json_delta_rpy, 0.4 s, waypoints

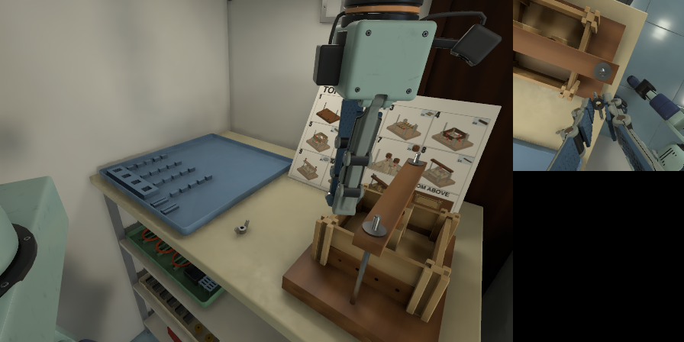R 417 -58 215, 0 0 -100, -56 -83 0, 17. Base. Camera 189 -236 382, 45 77 -46, 87 -50 2

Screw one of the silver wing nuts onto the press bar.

{"arm": {"position": {"x": 22.2, "y": -36.7, "z": 14.0}, "rotation": {"roll": -0.1, "pitch": 0.2, "yaw": 12.2}, "grip": 0.08}, "base": {"forward": 0.2, "left": -0.4, "turn_left": 0.0}}
